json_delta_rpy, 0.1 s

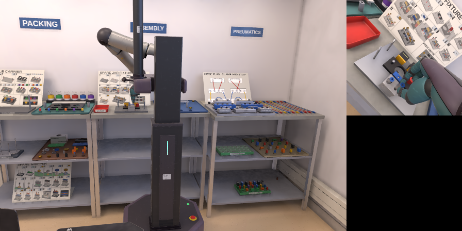R 392 184 88, 3 1 -100, 96 27 3, 1, tips 16 35 124, 17 58 125, 6 45 62, -10 43 56, -22 41 51. Base. Camera -1489 186 472, 96 -15 -25, -15 -99 3

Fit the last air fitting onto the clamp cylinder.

{"arm": {"position": {"x": -0.3, "y": -0.8, "z": -2.5}, "grip": 0.00}}
